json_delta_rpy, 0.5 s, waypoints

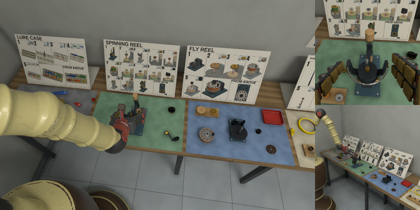R 411 -403 177, 75 -17 -64, -21 -98 2, 102. Base. Camera -58 -470 932, 54 -7 -84, -17 -99 -2

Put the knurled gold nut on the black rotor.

{"arm": {"position": {"x": -20.8, "y": 10.3, "z": 45.4}, "rotation": {"roll": -0.3, "pitch": 6.3, "yaw": 14.5}, "grip": 0.47}, "base": {"forward": 0.0, "left": 0.3, "turn_left": 0.0}}
